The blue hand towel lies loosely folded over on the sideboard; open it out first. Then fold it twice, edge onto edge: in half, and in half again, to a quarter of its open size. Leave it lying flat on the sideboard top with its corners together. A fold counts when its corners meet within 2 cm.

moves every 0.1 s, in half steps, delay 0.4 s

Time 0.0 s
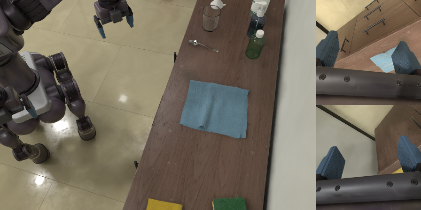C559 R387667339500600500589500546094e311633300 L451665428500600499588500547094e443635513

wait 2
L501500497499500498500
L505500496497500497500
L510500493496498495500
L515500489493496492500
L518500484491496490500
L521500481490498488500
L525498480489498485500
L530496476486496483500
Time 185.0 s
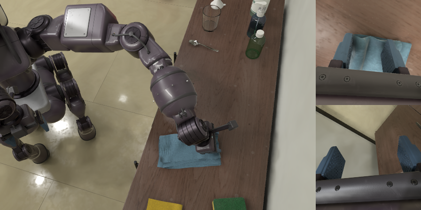C559 R386689339500600500589500546094e326677289 L535720343548587515503515401045e472663411

hold
L502508499489500499500
L501512502479500498500
L501514504473500500500
L501514502473502500500
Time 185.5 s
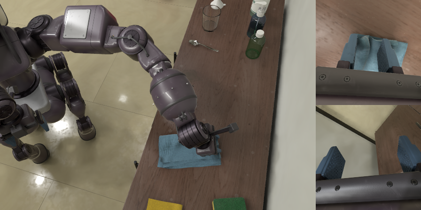C559 R386689339500600500589500546094e326677289 L535720342547587515503516401037e471663408

L500512500483502499500
hold
L502512499498500501500
L502512499
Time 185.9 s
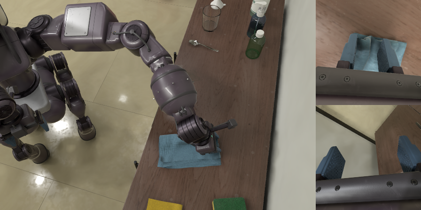C559 R386689339500600500589500546094e326677289 L535721342548588505504503400038e472663414

hold
L502512499
L501512497500500500526
L502512487502500499500
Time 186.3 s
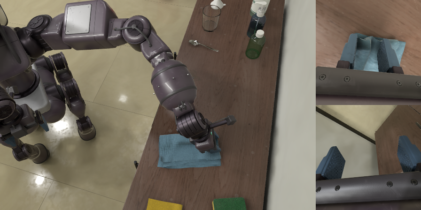C559 R386689339500600500589500546094e326677289 L535721342548587498503496400038e473662417

L502512474503500501500
L503512476
hold
hold
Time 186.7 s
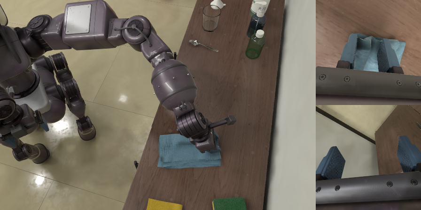C559 R386689339500600500589500546094e326677289 L535721342548588498503496400038e473662417

hold
hold
L501512496500500500508
L501512491
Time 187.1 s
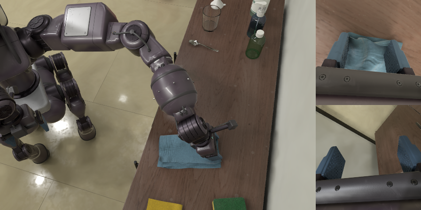C559 R386689339500600500589500546094e326677289 L535721338548588499503497400064e472663413

hold
L503510495
L503502501500500500500
L502494499
L502478499502500499500
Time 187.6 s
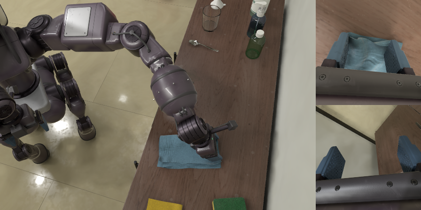C559 R386689339500600500589500546094e326677289 L535721338548588500504498400064e472663412

L499460498501502497500
L490444488501510491500
L481436481502518485500e501480518
L475432472500524481500e503482522
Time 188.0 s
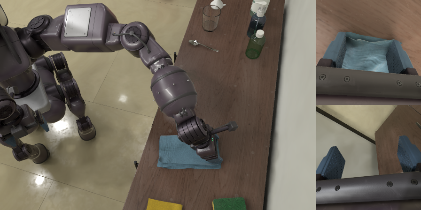C559 R387689339500600500589500546094e326677289 L535721337548588500503498400072e472662411

L475434472500524481500e501482518
L484458482500516487500
L493484492
hold
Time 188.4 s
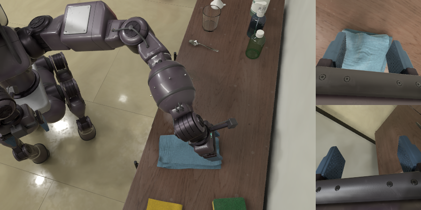C559 R387689339500600500589500546094e326677289 L532708334554584496495499400072e472658415

hold
hold
hold
L499504498
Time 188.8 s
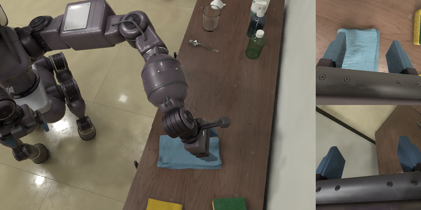C559 R387689339500600500589500546094e326677289 L529701332560580491485500401072e472657416

L499504498
hold
hold
hold
L515516516500492506467
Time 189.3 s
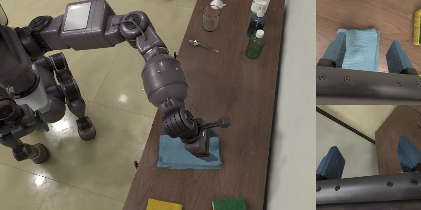C559 R387689339500600500589500546094e326677289 L529701331560580491485500401072e472657416

L531530534498486513500
L541538546497482518500
L538536543497484518500
L528534531498488513500
L519534519499492509500
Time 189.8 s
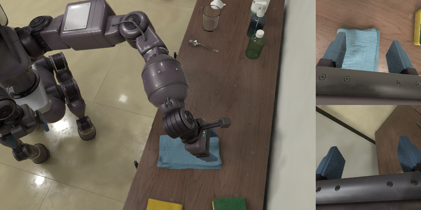C559 R387689339500600500589500546094e326677289 L530702332559581492487500401072e472657416

L509536508
L503534501
L499534498
L499534496498500501500
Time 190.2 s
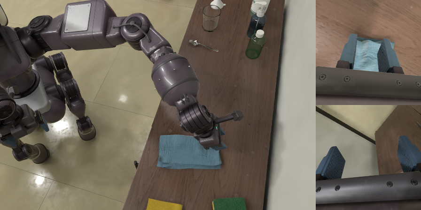C559 R387689339500600500589500546094e326677289 L538711341549587497499497400039e473660416

L499534498
L500532500e501516497
L500520500500500500497
L500514500500500500509
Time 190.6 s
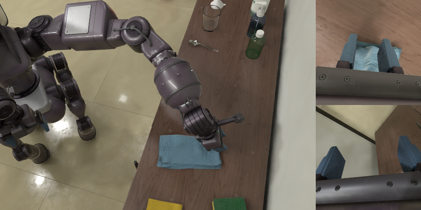C559 R387689339500600500589500546094e326677289 L539718341548588497500497400039e473662415

L501514497500500500490
L500514500500500500509
hold
hold
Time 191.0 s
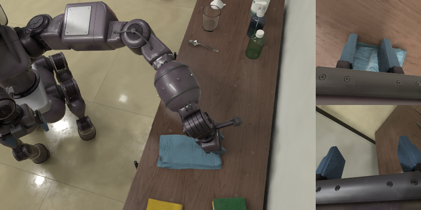C559 R386689339500600500589500546094e325677289 L539721341548588496500496400039e473663414

hold
hold
hold
L503512489500500500522
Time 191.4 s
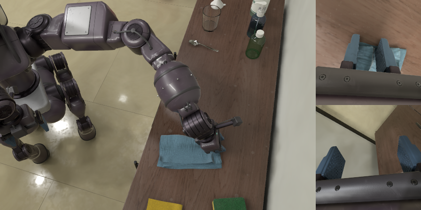C559 R386689339500600500589500546094e325677289 L539721341548588497500496400033e473663414

L502512480503500501500
L502514485
hold
L501512497
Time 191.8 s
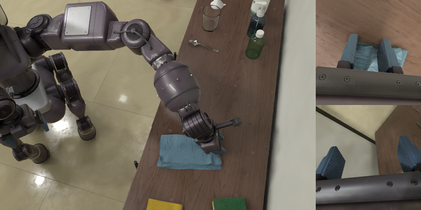C559 R386689339500600500589500546094e325677289 L539721341548588496500496400043e473664414

hold
L503512495500500500521
L502512487
L502512479
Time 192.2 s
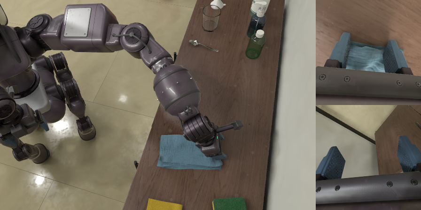C559 R386689339500600500589500546094e326677289 L539721338548588498500497400059e472664411

L500512481
hold
hold
hold
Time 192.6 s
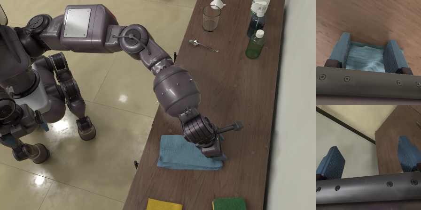C559 R386689339500600500589500546094e325677289 L539721337548588498501498400059e471664410

hold
hold
L501494497
L501478497506500500500
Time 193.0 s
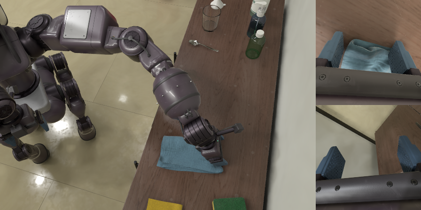C559 R386689339500600500589500546094e326677289 L539722336548588497501496400080e471665408

L501466497
L496458499503502497500
L487450498501508491500
L475444493502516485500
L464438490500520481500e510476545
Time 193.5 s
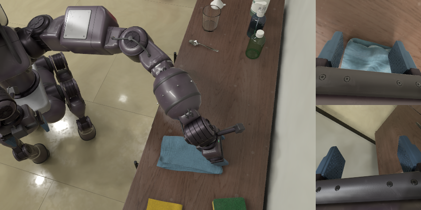C559 R387689339500600500589500546094e326677289 L539718335548588499500499400080e471663407

L464440492500520481500e508482546
L477462494500512487500
hold
hold
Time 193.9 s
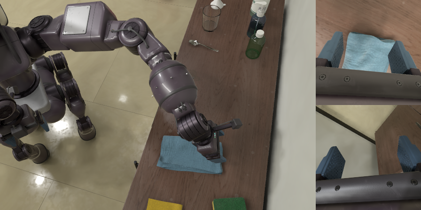C559 R387689339500600500589500546094e326677289 L534706334556583495491500400080e472658414

hold
L468504491501514502500
L434506483501528504500
L418508479502534506500
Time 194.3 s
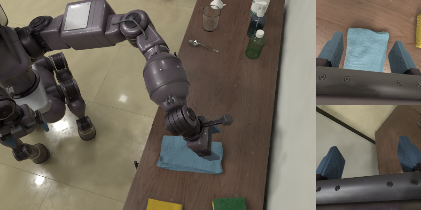C559 R387689339500600500589500546094e326677289 L531701334560580491486500401080e472657417

L420508479502532508500
L423512480502534508500
L428510483502534506500
L434512489502534506500
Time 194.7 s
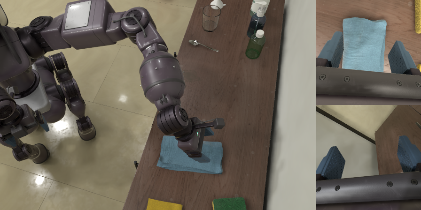C559 R387689339500600500589500546094e326677289 L521702331557581483471500404080e473656422

L438516490504534507500
L443518492504532507500
L447516491502530506500
L465510496501520504500e501506510
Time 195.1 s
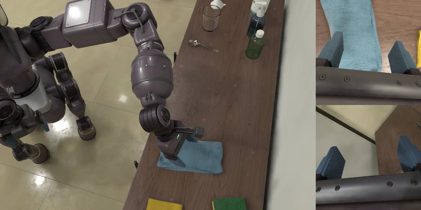C559 R387689339500600500589500546094e326677289 L505704328548583472449500414080e473655426

L485504498e502508506
hold
hold
L503504495503516501460
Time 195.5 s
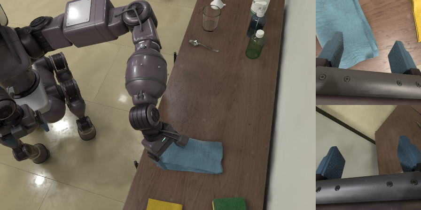C559 R387689339500600500589500546094e326677289 L496707326539585465433500426080e474655428

L504508492503530503500
L505512490505538503500
L505512490505538503500
L503510489505538503500
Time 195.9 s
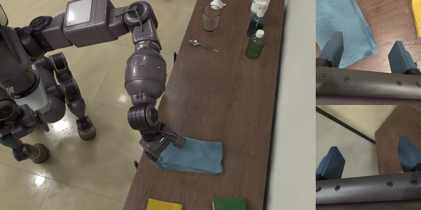C559 R387689339500600500589500546094e326677289 L495707326537586464429500429080e474657428

L503510491506538505500
L503510491506538505500
L503512491505538503500
L503510491505538503500
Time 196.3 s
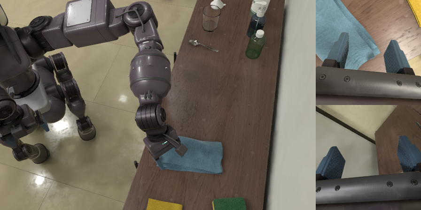C559 R387689339500600500589500546094e326677289 L496709324525587458413501451049e474657428

L503510491505540503500
L503510491506540505500
L501510491506538505500
L501510491505538503500
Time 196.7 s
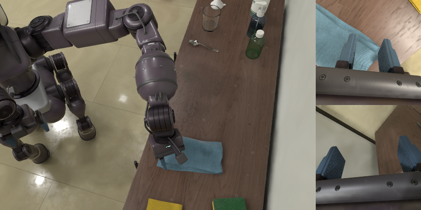C559 R387689339500600500589500546094e326677289 L497711322511589457403501476040e474658425

L502512493505538503500e499518475
L504512492505536503500
L505516494505532503500
L501522496503520501500
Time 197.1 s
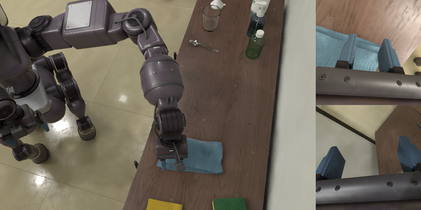C559 R387689339500600500589500546094e326677289 L497713320499591458400499500040e474659422

L500530500
L501524502
hold
hold
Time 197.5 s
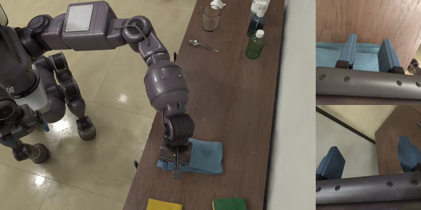C559 R387689339500600500589500546094e326677289 L498716319488592463403497525040e473662416

hold
hold
hold
L500498500
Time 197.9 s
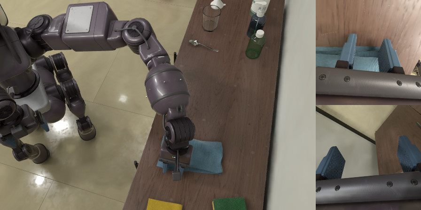C559 R387689339500600500589500546094e326677289 L498720319488592463403497525040e473663415

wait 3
L500512500
L500524500
L500522500501500502500
hold
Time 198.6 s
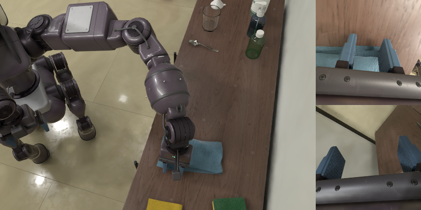C559 R387689339500600500589500546094e326677289 L498719319488592463403497525040e473663416

hold
hold
L492510502500500500516
L487510504
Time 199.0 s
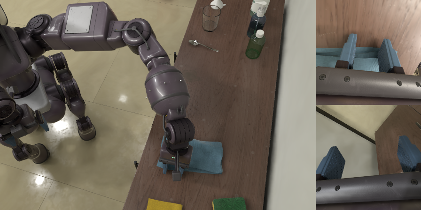C559 R386689339500600500589500546094e326677289 L498721319487592463403497525040e473663415

L487510504
hold
hold
hold
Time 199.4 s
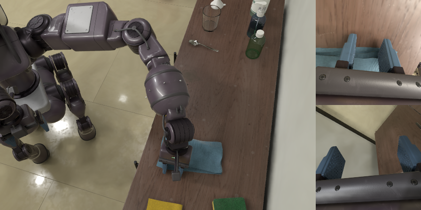C559 R387689339500600500589500546094e326677289 L497721319488592462403497525042e473663416

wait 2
L502492499502500499500
L502476499
L500462500499498498500
L499460504497492499500
